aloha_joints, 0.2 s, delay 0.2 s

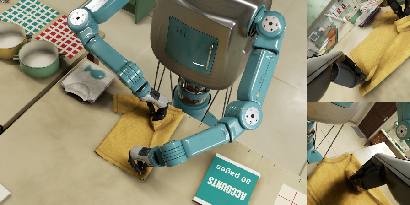R joints 70 26 -83 104 85 -60 -40, 365 12 817, 0 0 -100, -35 94 0, 0, tips 15 43 124, 21 51 126, 3 48 125. L joints 63 16 -47 58 77 -76 -63, 579 90 808, 0 -1 -100, -6 100 -1, 0, tips 14 -43 124, 22 -47 125, 5 -50 125. Torso joints 263. Base. Camera 1328 477 2166, -57 -29 -77, -54 84 9
[1.105, 0.282, -0.817, 1.015, 1.352, -1.321, -1.098, 0.00, 0.014, -0.043, 0.124, 0.022, -0.047, 0.125, 0.005, -0.050, 0.125, 1.214, 0.448, -1.445, 1.820, 1.486, -1.054, -0.691, 0.00, 0.015, 0.043, 0.124, 0.021, 0.051, 0.126, 0.003, 0.048, 0.125, 0.263, 0.000, 0.000, 0.000]

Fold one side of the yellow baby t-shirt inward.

[1.105, 0.274, -0.821, 1.002, 1.347, -1.315, -1.102, 0.00, 0.019, -0.074, 0.108, 0.018, -0.026, 0.113, 0.005, -0.039, 0.119, 1.195, 0.443, -1.454, 1.790, 1.497, -1.052, -0.755, 0.00, 0.020, 0.075, 0.107, 0.019, 0.028, 0.114, 0.005, 0.037, 0.119, 0.263, 0.000, 0.000, 0.000]
